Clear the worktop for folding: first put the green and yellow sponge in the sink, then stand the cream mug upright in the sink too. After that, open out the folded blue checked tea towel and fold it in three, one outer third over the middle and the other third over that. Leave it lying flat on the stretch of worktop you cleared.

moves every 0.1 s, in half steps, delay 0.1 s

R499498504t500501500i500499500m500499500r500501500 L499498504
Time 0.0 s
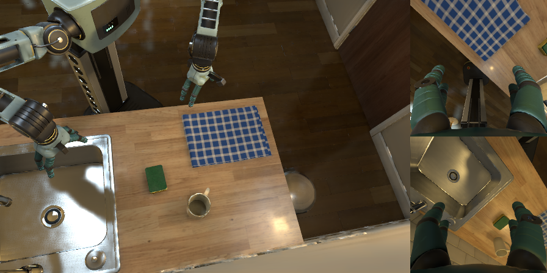C567 R423715326500600500556500583112t519434631i519566631m481566631r481434631e360678366 L520729396500600500444500417112t519566631i519434631m481434631r481566631e521682473

R505502503500494500500t500512500i500488500m500488500r500512500e505496497
R513508505498484500500e509488498
R529518507498468501500t500511500i500489500m500489500r500511500e517492490
R547528510496448501500t500502501i500496501m500496501r500504501
R564538510496430501500t500515501i500477501m500477501r500523501
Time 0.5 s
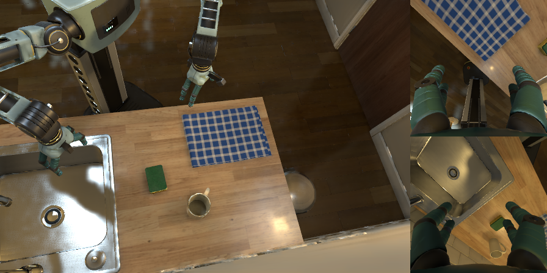C567 R426717326499600499547501588091t519447631i519554632m481554632r481446632e361676366 L520729396500600500444500417112t519566631i519434631m481434631r481566631e521682473

R574544510494420500500t500504500i500494501m500494501r500506501
R578548509494414500500t500516499i500476499m500476499r500524499
R580548510494412500500t500499499i500502499m500502499r500498499
R582548512494410500500t500494499i500509498m500509498r500491498
R582548512494410500500
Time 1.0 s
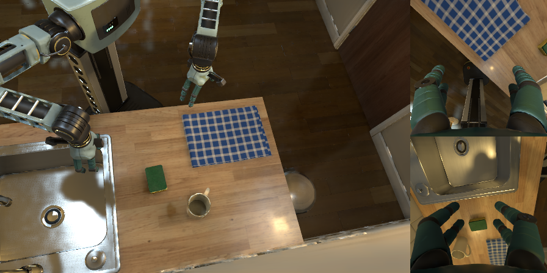C567 R442727327499600495490504599064t519458632i519538633m481538633r481462633e370679359 L520729396500600500444500417112t519566631i519434631m481434631r481566631e521682473

R582550512494410500500
R582554510494412500500
R581558506494412500500
R580564501493412502500
R581568499491410504500
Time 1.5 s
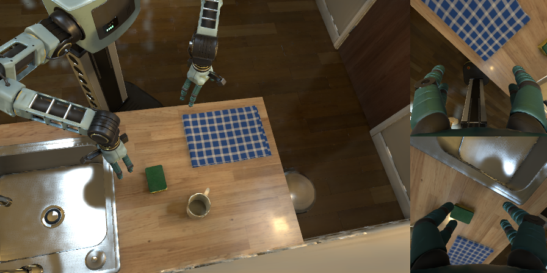C567 R459739328500600491432506573083t519450631i519549631m481549631r481451631e384672356 L520729396500600500444500417112t519566631i519434631m481434631r481566631e521682473

R581570499490410506500 L499500504
R581570499490410506500
R579572499490412506500
R577570498490414506500
R572566499490418506500
